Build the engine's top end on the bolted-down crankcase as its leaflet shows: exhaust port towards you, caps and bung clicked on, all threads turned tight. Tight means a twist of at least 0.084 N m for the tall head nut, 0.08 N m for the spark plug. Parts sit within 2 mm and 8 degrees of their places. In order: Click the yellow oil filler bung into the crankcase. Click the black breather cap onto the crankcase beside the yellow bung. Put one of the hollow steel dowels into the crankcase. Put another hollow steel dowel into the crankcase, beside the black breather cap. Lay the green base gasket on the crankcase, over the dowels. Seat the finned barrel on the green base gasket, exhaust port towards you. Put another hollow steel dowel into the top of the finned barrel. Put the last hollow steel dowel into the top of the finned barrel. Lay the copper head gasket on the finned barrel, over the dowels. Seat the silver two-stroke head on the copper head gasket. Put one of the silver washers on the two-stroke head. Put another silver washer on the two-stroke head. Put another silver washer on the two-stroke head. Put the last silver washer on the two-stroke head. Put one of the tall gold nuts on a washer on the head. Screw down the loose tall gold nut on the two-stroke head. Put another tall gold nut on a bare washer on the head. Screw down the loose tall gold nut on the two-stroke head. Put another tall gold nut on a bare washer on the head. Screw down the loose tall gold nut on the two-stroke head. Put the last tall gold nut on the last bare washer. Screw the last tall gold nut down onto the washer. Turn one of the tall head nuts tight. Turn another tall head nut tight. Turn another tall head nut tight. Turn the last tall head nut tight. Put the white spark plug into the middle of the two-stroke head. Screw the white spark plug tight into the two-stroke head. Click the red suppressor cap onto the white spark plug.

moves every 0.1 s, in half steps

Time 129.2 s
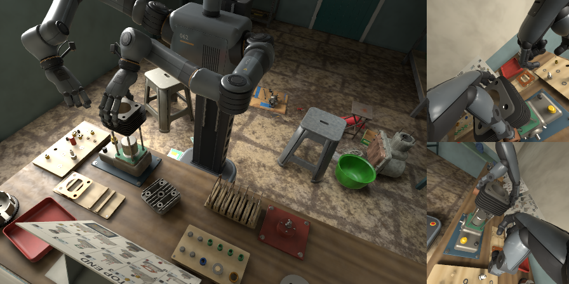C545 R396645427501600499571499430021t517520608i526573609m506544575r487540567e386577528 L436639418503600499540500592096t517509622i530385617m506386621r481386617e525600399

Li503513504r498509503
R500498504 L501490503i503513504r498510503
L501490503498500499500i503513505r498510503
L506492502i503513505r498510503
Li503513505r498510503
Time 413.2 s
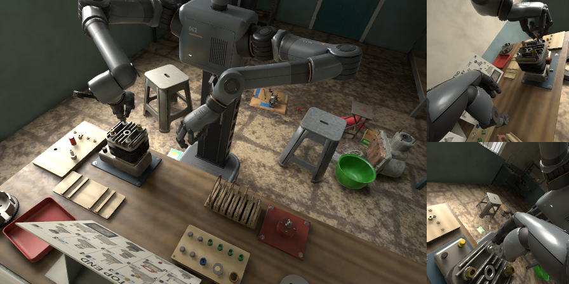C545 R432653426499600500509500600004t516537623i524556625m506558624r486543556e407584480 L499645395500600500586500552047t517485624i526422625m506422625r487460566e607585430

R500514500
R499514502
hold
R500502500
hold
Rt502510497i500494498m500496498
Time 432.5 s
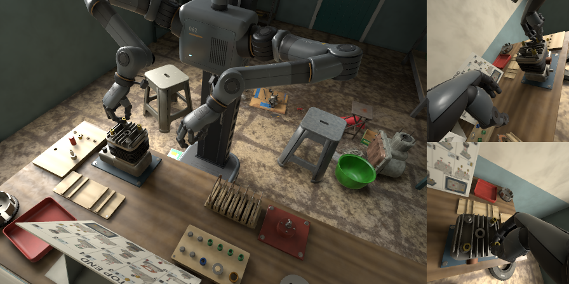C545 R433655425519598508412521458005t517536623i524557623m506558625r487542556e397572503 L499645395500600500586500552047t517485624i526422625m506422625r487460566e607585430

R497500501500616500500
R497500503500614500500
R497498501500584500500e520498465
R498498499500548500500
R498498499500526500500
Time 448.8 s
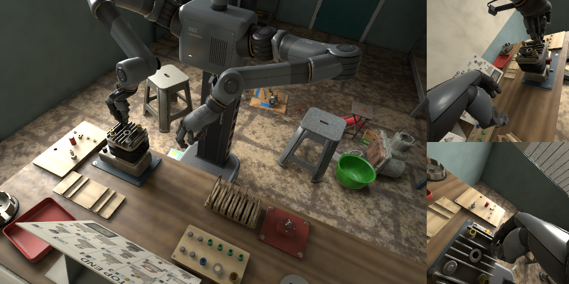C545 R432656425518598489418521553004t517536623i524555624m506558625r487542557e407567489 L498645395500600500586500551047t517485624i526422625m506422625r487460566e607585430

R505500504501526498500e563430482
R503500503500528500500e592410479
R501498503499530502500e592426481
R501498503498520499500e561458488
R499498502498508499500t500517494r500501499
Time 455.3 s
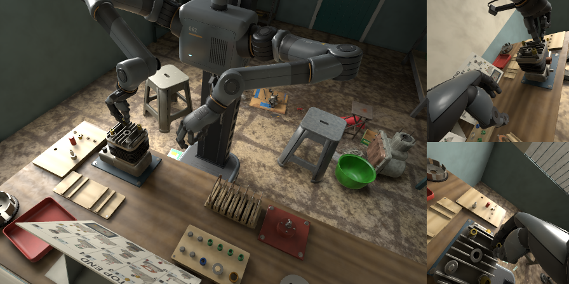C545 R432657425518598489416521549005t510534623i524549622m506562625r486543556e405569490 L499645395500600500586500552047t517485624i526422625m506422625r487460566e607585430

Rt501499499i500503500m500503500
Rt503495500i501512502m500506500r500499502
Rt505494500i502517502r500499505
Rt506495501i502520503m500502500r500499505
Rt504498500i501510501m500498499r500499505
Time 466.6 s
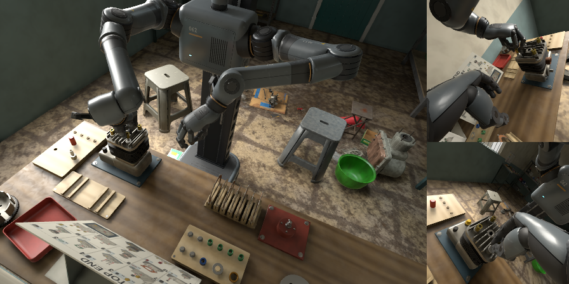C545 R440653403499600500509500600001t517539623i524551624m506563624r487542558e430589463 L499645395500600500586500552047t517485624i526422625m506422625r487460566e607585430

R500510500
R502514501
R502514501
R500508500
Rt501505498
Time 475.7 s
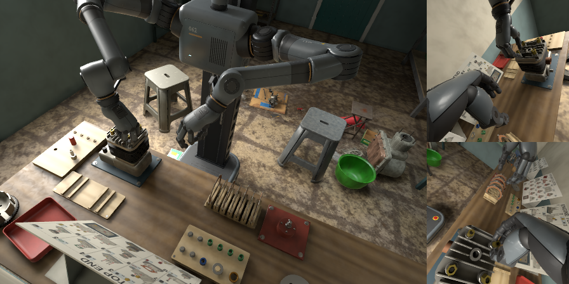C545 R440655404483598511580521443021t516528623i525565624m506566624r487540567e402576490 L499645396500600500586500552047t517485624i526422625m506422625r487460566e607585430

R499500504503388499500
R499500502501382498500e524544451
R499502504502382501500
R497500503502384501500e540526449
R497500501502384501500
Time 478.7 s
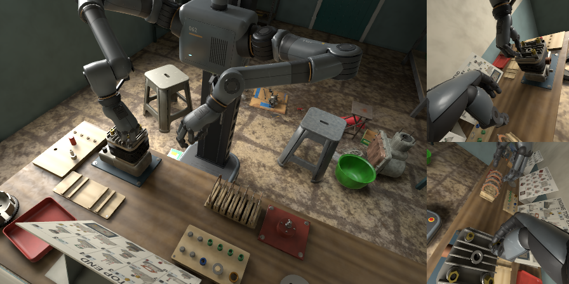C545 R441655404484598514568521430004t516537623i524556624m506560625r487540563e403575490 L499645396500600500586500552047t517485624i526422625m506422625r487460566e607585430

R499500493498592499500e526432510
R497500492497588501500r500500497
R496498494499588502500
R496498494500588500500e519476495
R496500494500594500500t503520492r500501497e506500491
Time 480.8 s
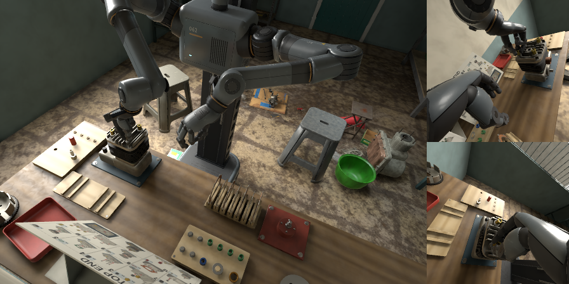C545 R441656403514598484431521569004t516537624i524555624m506560625r486543556e430565470 L499645395500600500586500552047t517485624i526422625m506422625r487460566e607585430

R495502502501452498500t500499500i500501500m500501500
R496502500503408499500t500499500i500502500m500502500e480478524
R498502499502386501500t500499499i500503500m500503500
R502500501502382501500t500499499i500504500m500504500
R504502501504380500500t500495499i501508500m500506500r500499503e457486543
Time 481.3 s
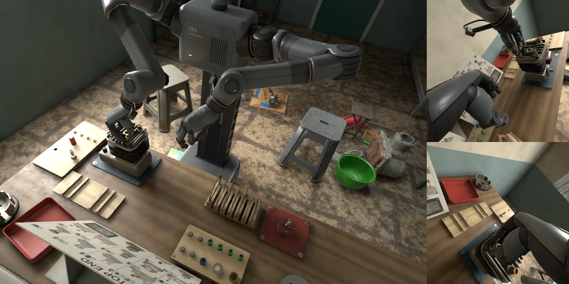C545 R441656403520598499402520499012t516532624i524558624m506563625r486543556e424560477 L499645395500600500586500552047t517485624i526422625m506422625r487460566e607585430

R503502503503382499500t500495499m500504500r500499505
R503500503503382499500t501495499i501506500m500501500r500499505e451498547
R504500501503382499500t501498500r500499505
R504500501503382499500t501500500r500499505e456510541
R504502501503384499500t500502501r500499504
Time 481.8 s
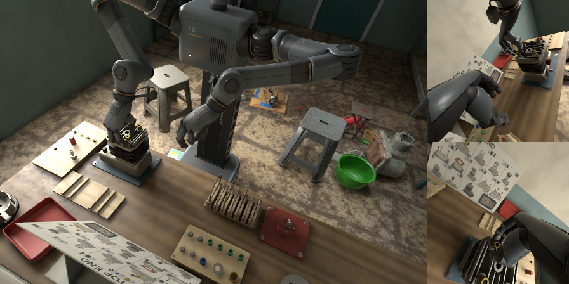C545 R441656404508598519457521412023t517526623i525566624m506566625r487541563e412560489 L498645396500600500586500551047t517485624i526422625m506422625r487460566e607585430

R504502501501392498500r500499503e469516524
R501500503501404498500
R501500503500408500500
R501500503501410498500
R499500502503410499500
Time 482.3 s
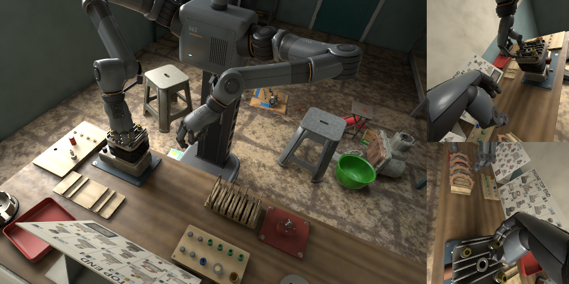C545 R441656404489598518544521413021t517528624i525566624m506566625r487540566e404568492 L499645396500600500586500552047t517485624i526422625m506422625r487460566e607585430

R499500502503406499500
R501502503503402499500
R500500504503396499500
R500500504503388499500e518546455
R499500504503384499500
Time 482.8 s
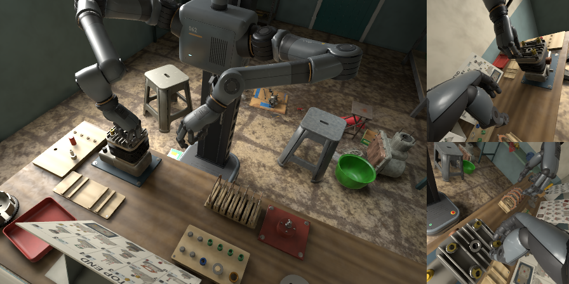C545 R440656404479598504594522475021t517528624i525566624m506566625r487540566e403582485 L499645396500600500586500552047t517485624i526422625m506422625r487460566e607585430

R499500502502382501500e536532448
R499500502504382501500
R497500501504384501500e544516453
R497500501504384501500
R497500501501382503500e533504472
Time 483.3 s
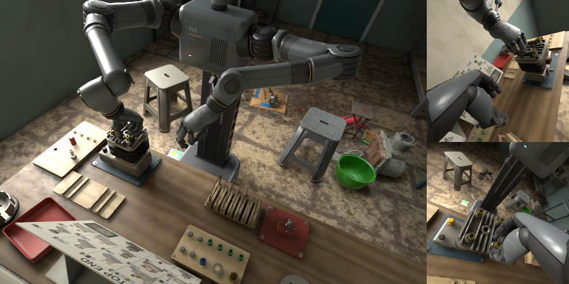C545 R440656404488598482556521580021t517528624i525566624m506566625r487540566e413589473 L499645395500600500586500552047t517485624i526422625m506422625r487460566e607585430

R497500501501382503500
R496498499503382503500e517496490
R498498499503410503500
R500498500501456503500
hold
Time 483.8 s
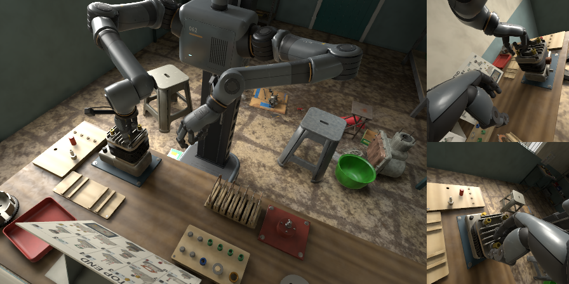C545 R440656404505598480476521595021t517528624i525566624m506566625r487540566e417588471 L499645395500600500586500552047t517485624i526422625m506422625r487460566e607585430

hold
hold
R501498498t500506500i500496500m500495500
R503496499498502499500
Rt500506500i500496500m500495500
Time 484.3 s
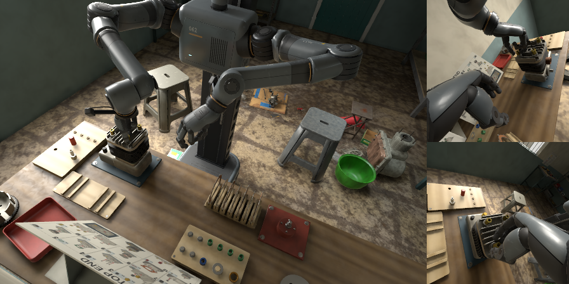C545 R440656404505598479476521595014t517532624i525563624m506562625r487540566e417588471 L499645395500600500586500552047t517485624i526422625m506422625r487460566e607585430

R500500500501510498500t500506500i500496500m500495500
R500500500501548498500t500505500i500496501m500500499e503498499
R502500501500590500500t500501499i500496500
R502500501499612502500i499495500m500501499
R501502503500618500500i499493499e477496521
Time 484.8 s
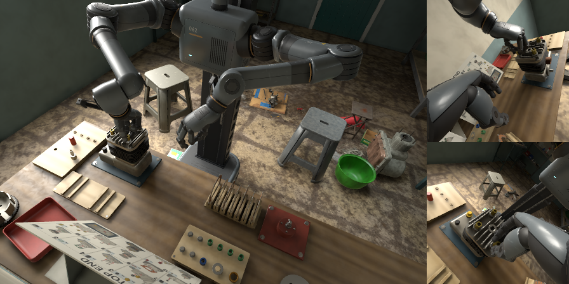C545 R440656404495598479521521595009t516535624i525559625m506562624r487540566e415589471 L499645395500600500586500552047t517485624i526422625m506422625r487460566e607585430

R504500501498616499500
R505498498498616499500t501504499i500497499m500499500e462490536
R504500495498616499500t501511497i500495497m500495498r500500498e461480543
R502500494498616499500t502518494i499492496m500491496r500500497
R502500494498618499500t502518494i499491496m500490496e464470552
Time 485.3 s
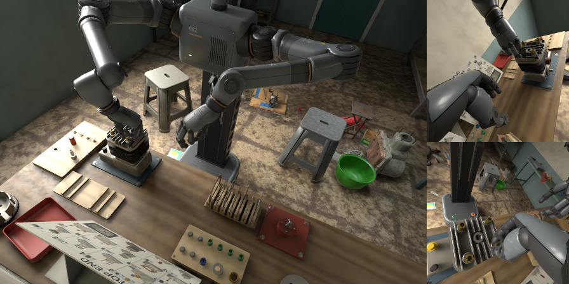C545 R440656405478598497597522512004t517538623i524555624m506562624r487540565e406585482 L499645396500600500586500551047t517485624i526422625m506422625r487460566e607585430

R502500494496616499500t502516494r500500497
R501498492496608499500r500500497e483454543
R499500491498604499500e497446533
R497500490497598501500r500500497e513436520
R497498492497590501500e523434513
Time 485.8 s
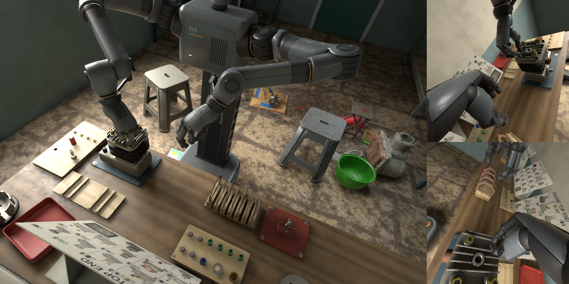C545 R441656405486598515568521430004t517538623i524555624m506561624r487540561e403571491 L499645396500600500586500552047t517485624i526422625m506422625r487460566e607585430

R494498493497588501500
R494500493499588502500t501517493r500501498
R494500493499588502500e517476496
R491498494499594502500e505500493
R491498494499606502500i499493497r500501499
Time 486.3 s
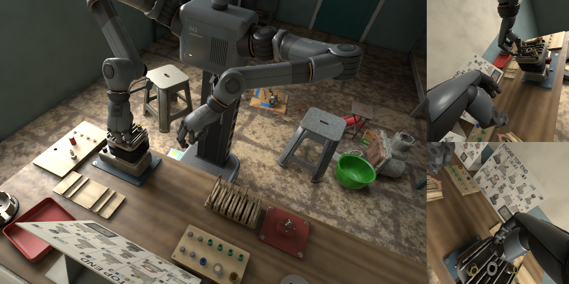C545 R442655404505598520484521404004t517537623i524554624m506561624r487541558e408563491 L499645396500600500586500552047t517485624i526422625m506422625r487460566e607585430

R491498496499614504500
R490498498499618504500e542488461
R489498500499618502500e547490456
R488498502501616503500e548498455
R490498503501616503500e549506453
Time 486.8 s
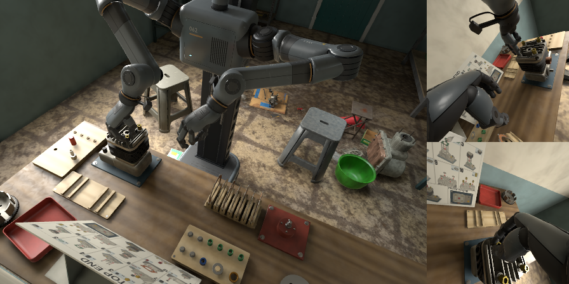C545 R442656403521598505407522470004t517537623i524554624m506561624r487542557e418561481 L499645395500600500586500552047t517485624i526422625m506422625r487460566e607585430

R492498503501618503500e546512456
R493498506501616503500e549510459
R495498507502616501500e543514463
R497498507502594501500e527516474
R498498506502548501500
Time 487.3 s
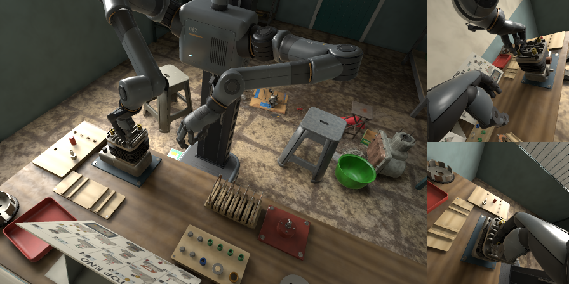C545 R441656403517597486423522560004t516537623i524554624m506561624r487542557e429564471 L499645395500600500586500552047t517485624i526422625m506422625r487460566e607585430

R499498504502514501500
hold
R499498504500498500500
Rt501510497i500497499m500496498
R496500505t500501500i500499500m500499500
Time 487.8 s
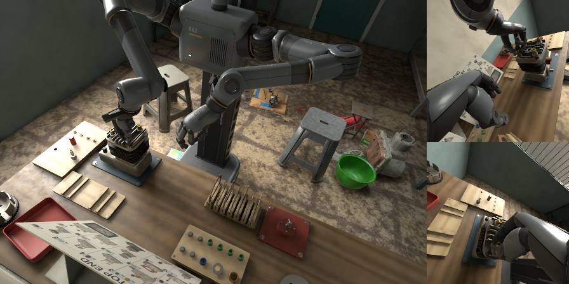C545 R441656403515598484432522570004t516537623i524554624m506561624r487542557e430565471 L499645395500600500586500552047t517485624i526422625m506422625r487460566e607585430

R496500505502476501500t500499500i500501500m500501500
R497500503502430501500t500499500i500502500m500502500
R497500501500396500500t500499499i500503500m500503500e476476529
R499500502500384500500t500499499i500503500m500503500
R502500501502380501500t499495499i501508500m500504500r500499503
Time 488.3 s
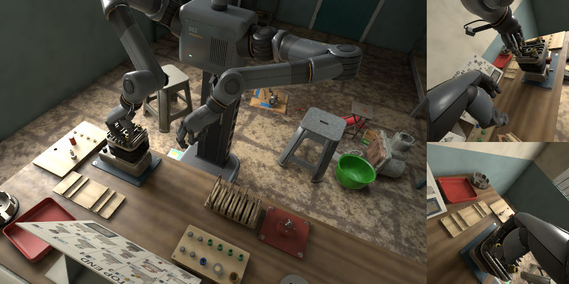C545 R441656403521598496403521514011t517532623i524557624m506564624r487542557e425561476 L499645395500600500586500552047t517485624i526422625m506422625r487460566e607585430

R502500501502380501500t499495500i501508501m500502501r500499505e454486544
R502500501501380498500t499495500r500499505
R504500501501380498500r500499506e450500549
R504502501500380500500t500500501i500502500r500499505
R506500502500380500500i500501500e461510538
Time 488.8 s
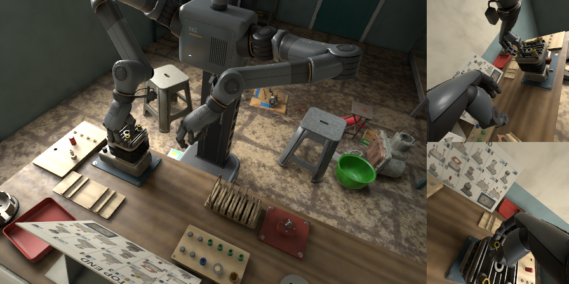C545 R441656404509598519454521414022t516527624i525565625m506566625r487540566e412561488 L499645396500600500586500552047t517485624i526422625m506422625r487460566e607585430

R504498501500384500500
R503500503501398498500
R501500503499406497500
R502500501498408499500
R502500501500408500500
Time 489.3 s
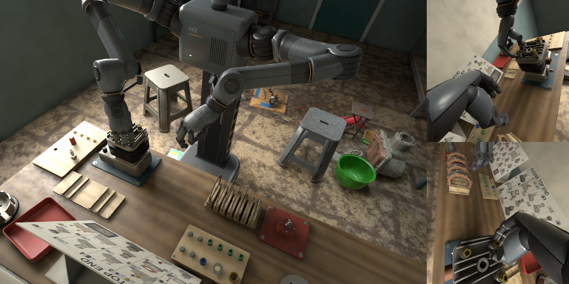C545 R441656404490598518542520411021t516528624i525565625m506566625r487540566e404567493 L499645396500600500586500552047t517485624i526422625m506422625r487460566e607585430

R501500503502408501500
R499500502501404498500
R499500502501398498500
R499500504502392501500e511546461
R499500504502386501500
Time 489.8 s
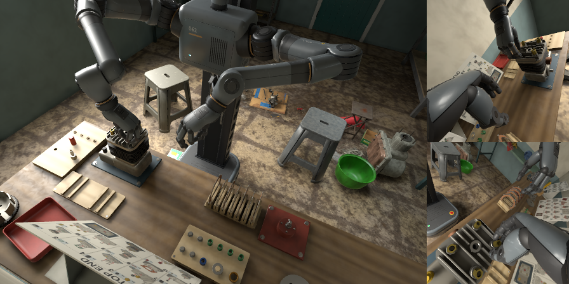C545 R440656404479598505594521473021t516528624i525565625m506566625r487540566e402581487 L498645396500600500586500552047t517485624i526422625m506422625r487460566e607585430

R499498502502384501500e531536448
R499500502502382501500e540526447
R497500501502382501500
R496500500501382503500e541516456
R495500502501382503500
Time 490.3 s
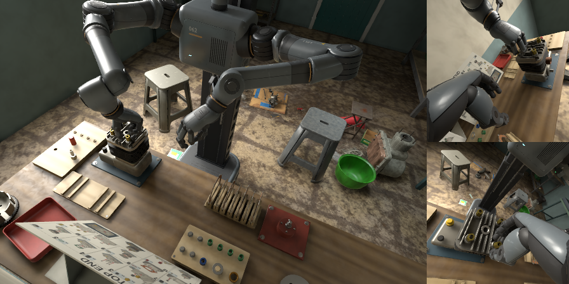C545 R440656404487598484567521571021t516528624i525565625m506566625r487540566e412589475 L499645395500600500586500552047t517485624i526422625m506422625r487460566e607585430

R497498501501382503500e533500472
R496500499501382503500
R496498499500388504500e516492487
R498498499500428504500
R498498499500472504500
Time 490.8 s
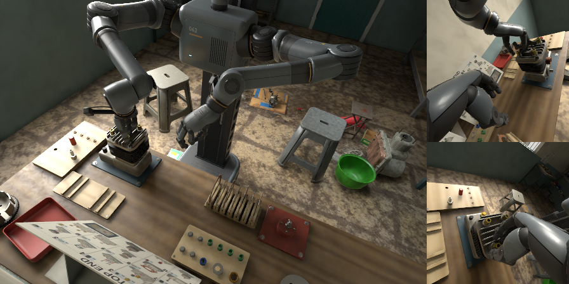C545 R440656404506598480477521595021t516528624i525565625m506566625r487540566e416588471 L499645395500600500586500552047t517485624i526422625m506422625r487460566e607585430

hold
hold
R501498498498500499500t500504500i500498500m500497500
R501496498t500507500i500495500m500494500
R501496498
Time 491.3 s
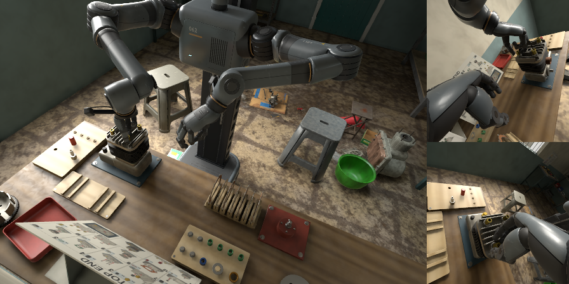C545 R440656404506598479476522595014t516532624i525563625m506562625r487540566e416588471 L499645395500600500586500552047t517485624i526422625m506422625r487460566e607585430

R500498500500510500500t500506499i500495500m500494499
R502500501500550500500t500506499i500495500m500499499
R502500501498592499500t500506500i500495500e496502500
R504500501498612499500t501500500i499495500
R502500501501616498500t501501500i500497500
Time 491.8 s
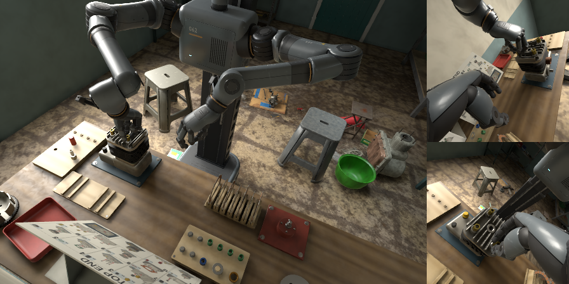C545 R440656404493597479532522592007t516536624i524557625m506563625r487540566e415588472 L499645395500600500586500552047t517485624i526422625m506422625r487460566e607585430

R502502501501616498500t502508497i500496498m500494498r500500499e470496527
R503500499498616499500t502516494i500494497m500491497r500500497
R505500498498616499500t502520492i499491496m500488495e461478543
R504500495499616497500r500500497
R503500493498618499500t501517493i499493497r500500497e465470551
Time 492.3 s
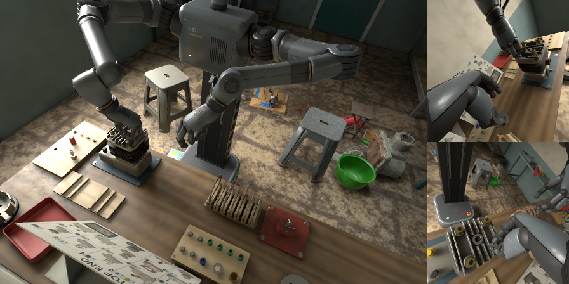C545 R440656405479598499598521502002t518540623i524553624m506563625r487540563e406585482 L498645396500600500586500551047t517485624i526422625m506422625r487460566e607585430

R501498492498616499500e474458548
R501498492498610499500m500487495r500500497e485450543
R500498489497604501500t501516494r500500497
R498498488497598501500e510438523
R496498490497594501500e523434513
